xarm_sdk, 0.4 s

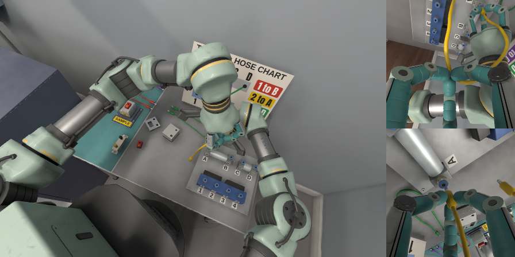R 542 22 103, -24 23 -94, -71 62 34, 9, tips 0 -14 145, 11 7 144, -10 5 144. L 482 -22 319, 11 -32 -94, 45 86 -24, 2, tips 0 9 134, 8 -5 134, -7 -6 134. Base. Camera 244 -64 765, 40 25 -88, 66 -75 9
right.set_servo_cartesian([542.1, 22.1, 102.8, 160.3, 1.0, -131.3])
right.set_gripper_position(56)
right.move_thumb(0.0, -14.0, 145.0)
right.move_index(11.0, 6.8, 144.3)
right.move_middle(-9.9, 5.1, 144.2)
left.set_servo_cartesian([481.9, -22.4, 319.4, -165.8, 13.8, 155.5])
left.set_gripper_position(15)
left.move_thumb(0.0, 9.1, 134.2)
left.move_index(8.0, -5.0, 134.1)
left.move_middle(-6.9, -5.9, 134.1)
base.move(0.0, 0.0, 0.0)

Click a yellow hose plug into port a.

right.set_servo_cartesian([542.4, 21.4, 92.7, 162.5, 1.4, -131.2])
right.set_gripper_position(0)
right.move_thumb(0.0, -5.3, 140.9)
right.move_index(0.9, 0.6, 138.4)
right.move_middle(0.7, 0.2, 138.4)
left.set_servo_cartesian([481.3, -22.4, 319.4, -165.8, 13.8, 155.5])
left.set_gripper_position(0)
left.move_thumb(0.0, 1.8, 129.1)
left.move_index(-0.7, 0.4, 127.4)
left.move_middle(1.5, 0.8, 127.3)
